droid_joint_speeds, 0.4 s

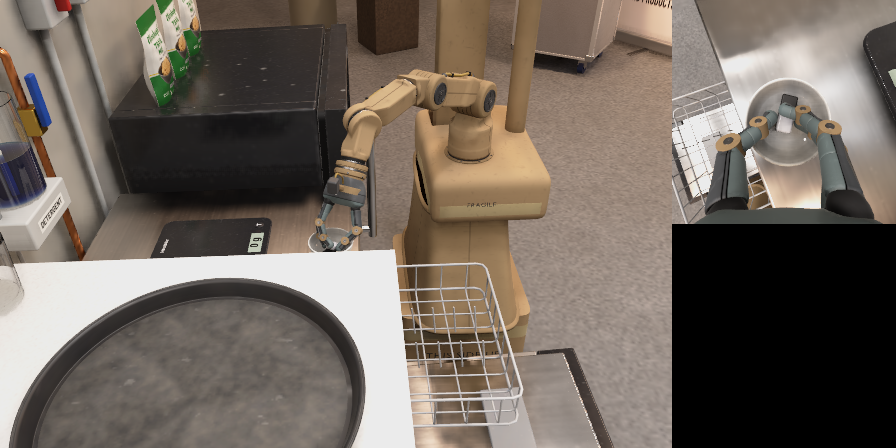R joints 39 59 36 -6 57 50, 513 -327 746, 54 -27 -80, -33 -94 10, 9, tips 0 -14 122, 10 2 120, -10 17 123. Torso joints 183. Camera 1398 -267 1413, -82 -5 -57, -2 100 -6

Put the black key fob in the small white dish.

[0.00, 0.00, 0.00, 0.00, 0.00, 0.00, 0.77, 0.000, -0.015, 0.002, 0.000, 0.032, 0.006, 0.000, 0.003, 0.001, 0.000]
